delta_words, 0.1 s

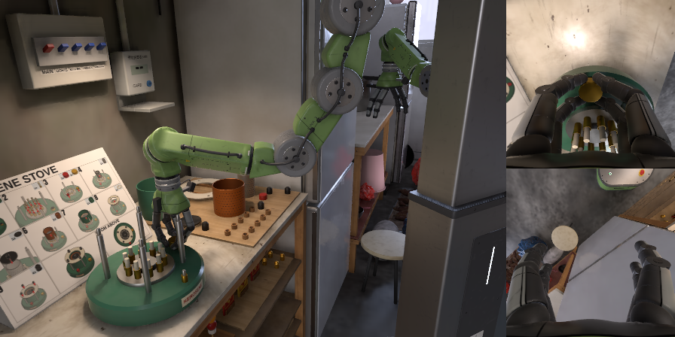R 499 271 1382, 0 100 0, -91 0 -41, 126, tips 18 -74 147, 18 74 147, -18 74 147, -18 -74 147. L -220 475 828, 0 100 0, 84 0 -55, 6, tips 20 10 145, 18 -12 145, -18 -12 145, -18 12 146. Base. Camera 542, -1 33 95, 100 4 0

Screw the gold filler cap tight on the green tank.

R right 0 L right 0 cw 7 close 6t498483491i500526486m500525487r500472485 B500500500
